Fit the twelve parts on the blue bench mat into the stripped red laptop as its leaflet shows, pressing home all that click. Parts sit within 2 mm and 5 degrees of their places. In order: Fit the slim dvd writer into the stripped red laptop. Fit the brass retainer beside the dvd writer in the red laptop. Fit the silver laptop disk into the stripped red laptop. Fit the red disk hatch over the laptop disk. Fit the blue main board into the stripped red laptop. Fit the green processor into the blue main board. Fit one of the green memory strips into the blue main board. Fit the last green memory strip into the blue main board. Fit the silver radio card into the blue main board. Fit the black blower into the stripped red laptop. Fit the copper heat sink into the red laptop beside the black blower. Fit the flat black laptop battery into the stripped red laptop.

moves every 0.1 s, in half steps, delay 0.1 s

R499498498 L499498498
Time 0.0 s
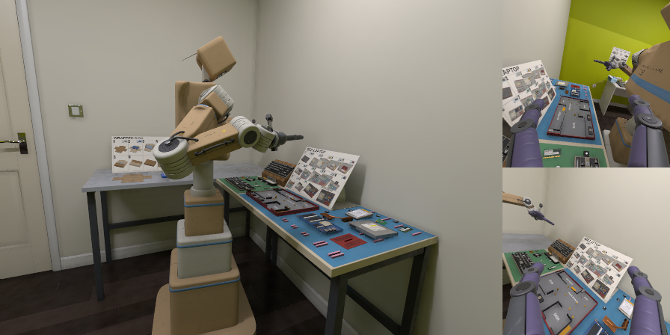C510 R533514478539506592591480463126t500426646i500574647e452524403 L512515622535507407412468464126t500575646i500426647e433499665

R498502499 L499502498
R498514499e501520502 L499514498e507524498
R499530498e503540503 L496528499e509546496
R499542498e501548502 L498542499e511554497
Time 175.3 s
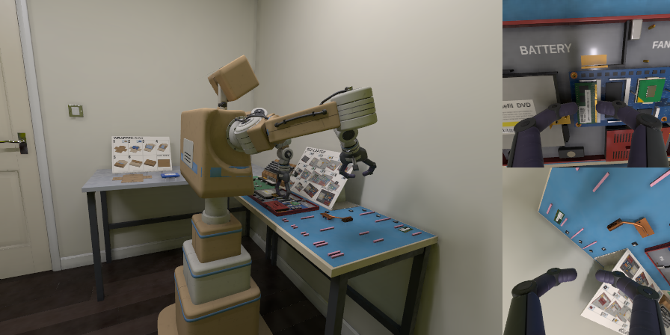C510 R609547470549577540415533541025t500479630i500520631e562489391 L546595541499600498545499411024t500521630i500481630e511492572

Lt500504500i500496500
hold
hold
hold
Li500498501
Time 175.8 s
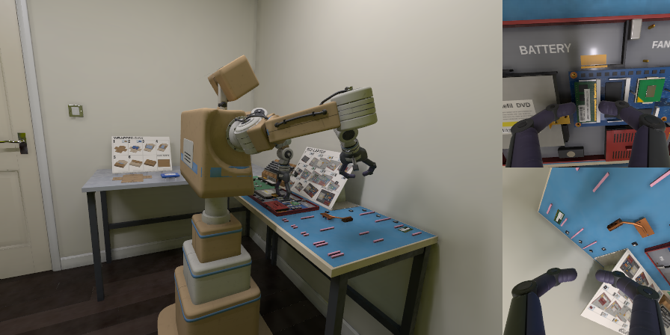C510 R609547470549577540415533541025t500479630i500520631e562489391 L546595541499600498545499411030t500525630i500478630e511492572

L497496503
hold
L496492500i500498501
L496488500i500498501
L497486501
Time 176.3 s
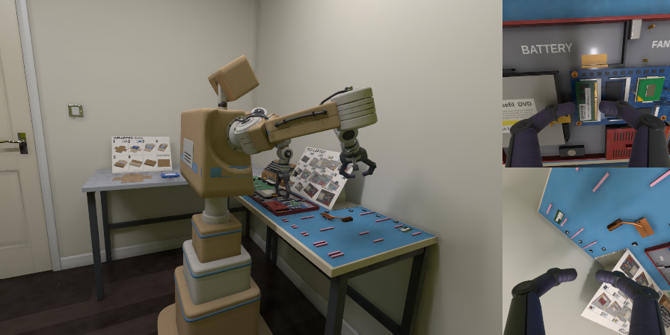C510 R609547470549577540415533541025t500479630i500520631e562489391 L546595541499600498545499411032t500525630i500477630e511492572

L497486501t500499500
L497490501
hold
hold
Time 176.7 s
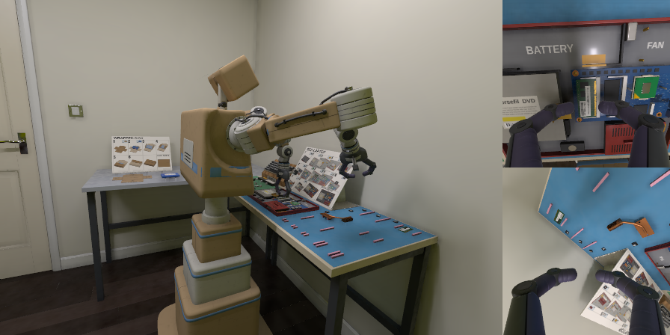C510 R609547470549577540415533541025t500479630i500520631e562489391 L546593541499600498545499411032t500524630i500476631e510490572

Lt500495500i500505500
L497498501
Li500505500
Lt500498500i500505500
L497498501t500498500i500505500
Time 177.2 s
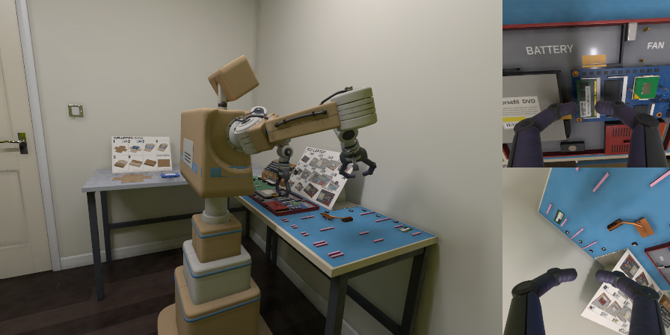C510 R609547470549577540415533541025t500479630i500520631e562489391 L546593541499600498545499411022t500520630i500481631e510490572

L497504501t500498500i500505500
L497508501t500497500i500505500
Lt500496500i500505500
L497500501t500496500i500504500
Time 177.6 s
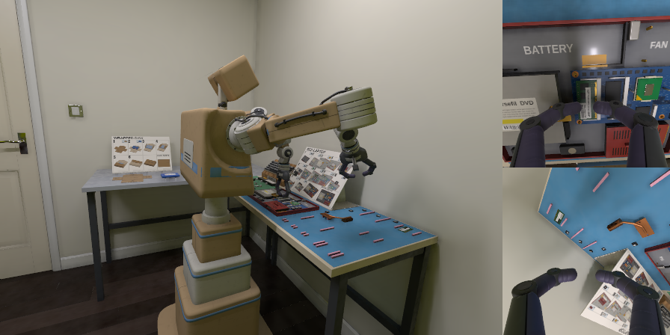C510 R609547470549577540415533541025t500479630i500520631e562489391 L546594541499600498545499411014t500517630i500487631e511491572

L497502501t500496500
L497502501t500496500
L498502499t500500499i500502499
L498502499t500497498i500508496
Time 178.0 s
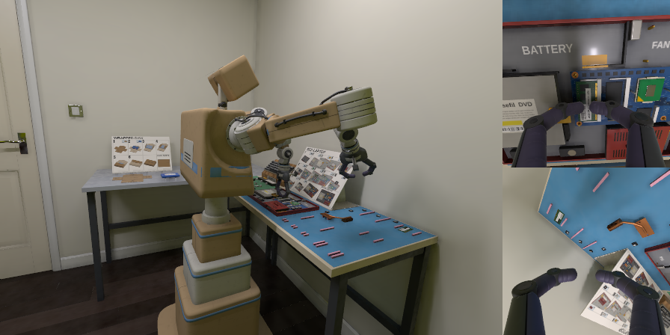C510 R609547470549577540415533541025t500479630i500520631e562489391 L546595541499600498545499411006t500512630i500490631e511492572

L497502501t500499500i500502499
L497502503t500496498i500506497
Lt500500501i500496502
hold
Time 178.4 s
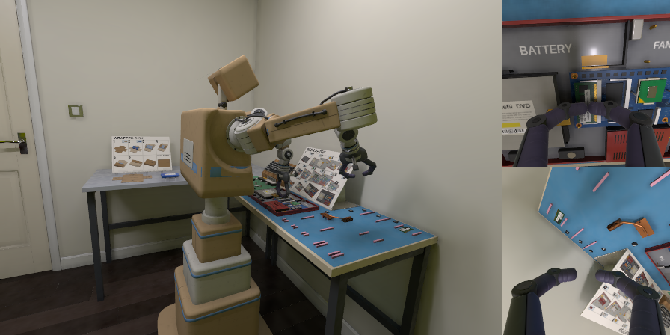C510 R609547470549577540415533541025t500479630i500520631e562489391 L546596541499600498545499411000t500510628i500495628e511493572

Lt500501502
Li500496502
Lt500501502
Rt500498501i500502501 Li500497502
Rt500488510i500512510 Li500497502
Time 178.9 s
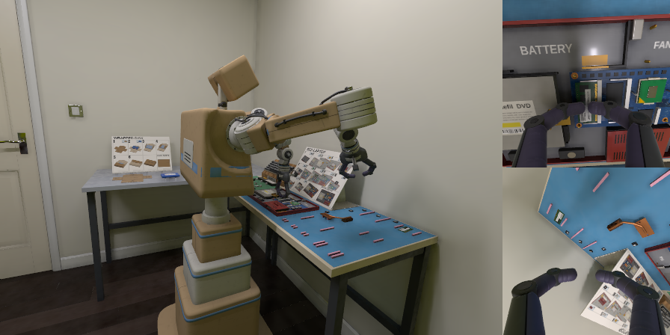C510 R609547470549577540415533541025t500479630i500520631e562489391 L546596541499600498545499411003t500510630i500491630e511493572

Rt500472516i500531517
Rt500455514i500545514
Rt500463506i500540505
Rt500476500i500525499
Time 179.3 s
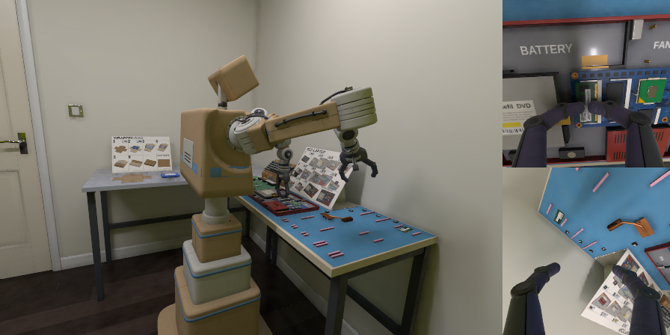C510 R609547470549577540415533541099t500442648i500557648e562489391 L546596541499600498545499411003t500510630i500490630e511492572

Rt500489498
hold
hold
R501502498495494496500t500506500i500495500 L497490501
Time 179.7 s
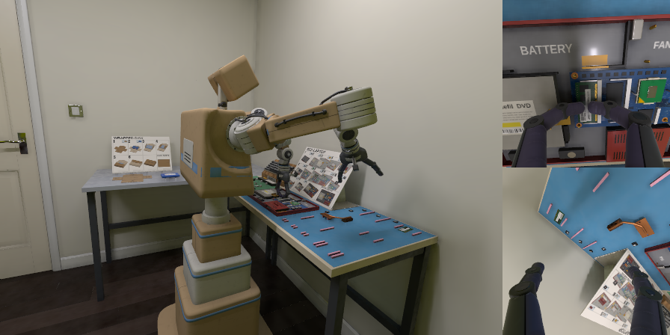C510 R609547470549577540415533541126t500426646i500574646e562489391 L546596541499600498545499411003t500510630i500490630e511492572

R505510494489486491500t500506500 L497478501
R509518489479476484500t500505500i500495500 L497454507500498496500i500500501
R513524486469464477500t500503500i500496500 L496434518500494491500t500500499i500501499
R515530482460454471500t500503500i500495500 L493426545502486477500i500502499
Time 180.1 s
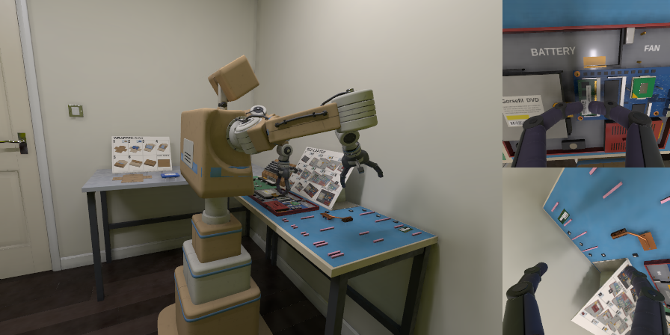C510 R612550468551577538414544524120t500432646i500568647e562490391 L546589542502600498546498411006t500511631i500488632e510489574

R515532481458448468500i500495500 L489426568502478461500
R515530481454444466500t500503500i500496500 L487426582500474452500
R515530481451444467500t500503500i500496500 L487430593500470452500
R515526481452446470500t500503500i500496500e506502507 L486440599500468461500e422468575
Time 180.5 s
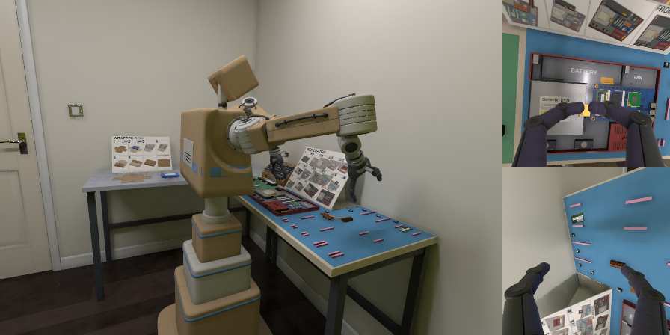C510 R616557464554577533427563474110t500436646i500562647e563493391 L545573558531595502557483420004t500511630i500490631e497477591

R515526481451444471500t500503500i500496500e505498509 L486444603498466471500e420478569
R515524481451444473500t500503500i500496500 L492448606492466483500e418490564
R513524482451446473500t500503500i500496500 L498452607488468492500
R515526482449446472500t500503500i500496500 L498456607487468490500
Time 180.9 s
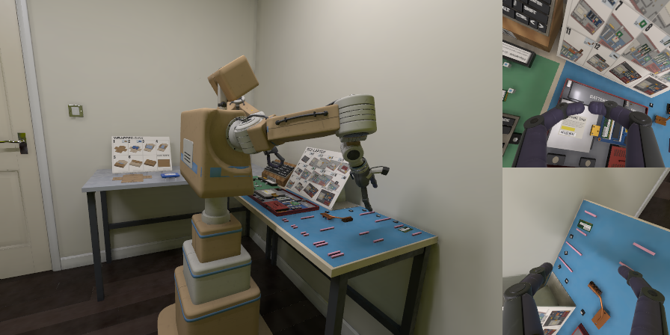C510 R621563460557577529461556427101t500440647i500558647e563493392 L544561581547588508571468437004t500511630i500490631e479472607

R515528482448444474500t500503500i500495500e509516509 L497460608485468484500
R516528485449446477500t500503500i500495500e509518509 L494464600488472479500e417544557
R517528481450448480500t500499500i500495500e510516511 L491466588490478478500
R514526480455456482500t500497500i500495500e506520505 L492472575493484481500
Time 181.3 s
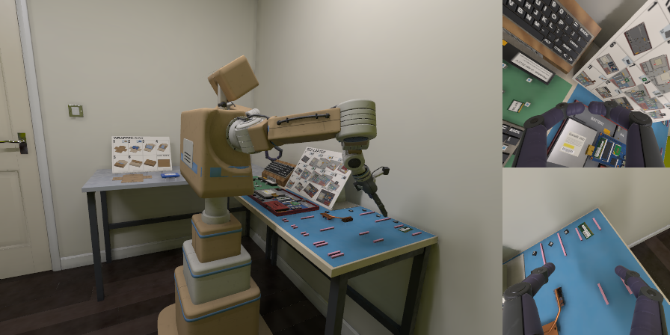C510 R625570457561576523505526404092t500443646i500552647e565496393 L544553603556582510577453458004t500511630i500490631e460477619

R513522482465464484500i500495500e505518502 L495476559495488487500
R508518486477476492500i500495500e502514501 L497482536497492492500
R506510492486486496500i500495500e501508503 L497488521500496496500
R502504496495494498500i500495500e501504503 L496494509
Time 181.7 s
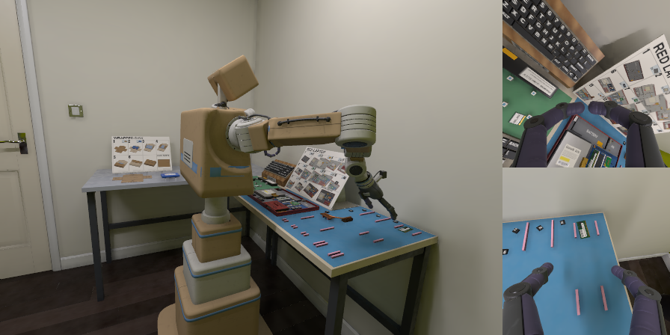C510 R628575454562576520529502404090t500440647i500547647e565500393 L543549614562578512576445466004t500511630i500490631e449483624

R498498499499498497500i500495500
Ri500495500
Ri500495500
Ri500495500
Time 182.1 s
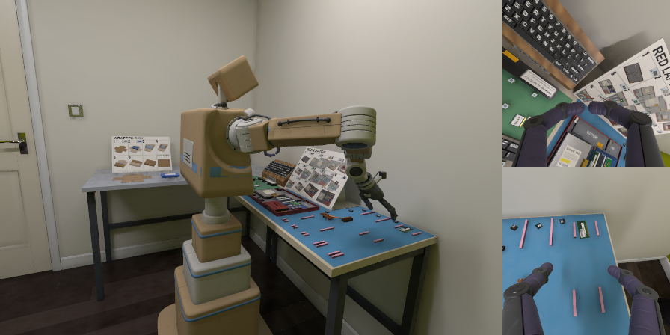C510 R628575454563575520531500405084t500440647i500541647e565500393 L543548615562577512576444466004t500511630i500490631e448483624

Ri500495500 B500499501
Ri500495500 B498491509
Ri500495500 B494479523
Ri500495500 B491466537
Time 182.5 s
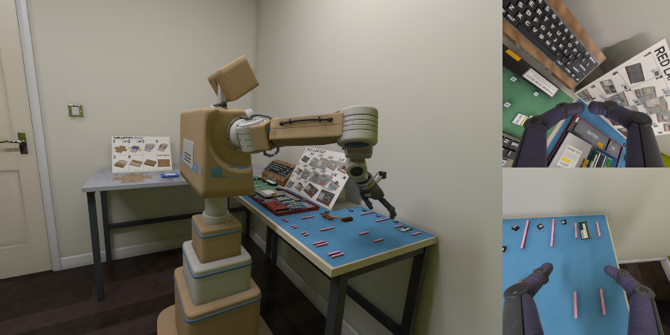C510 R629575455562575521533500405079t500440646i500535647e567500393 L541549615562577513576444467004t500511630i500490631e447483622

Ri500495500 B489456546
Ri500495500 B488450553
Ri500495500 B488450554
Ri500495500 B489455548
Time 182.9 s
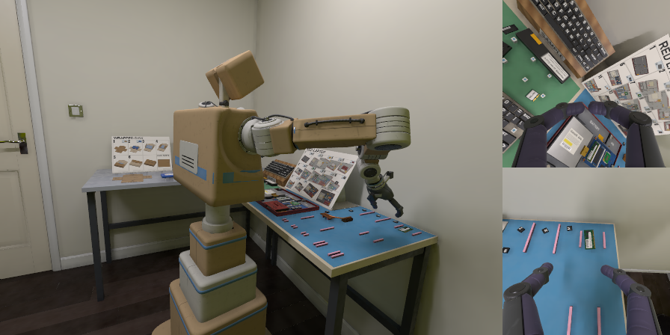C510 R637575458558575530546500411074t500440646i500530647e583500389 L527548604560577522580444478004t500511630i500490631e434483601

Ri500495500 B491463539
Ri500495500 B494474527
Ri500495500 B497489512
Ri500495500
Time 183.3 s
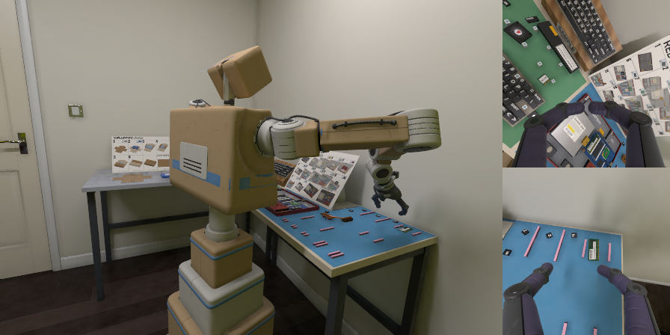C510 R643575462555575536555501416068t500440646i500524647e598500388 L519548595557577528582445487004t500511630i500490631e425483581

Ri500495500
Ri500495500
Ri500495500
Ri500495500
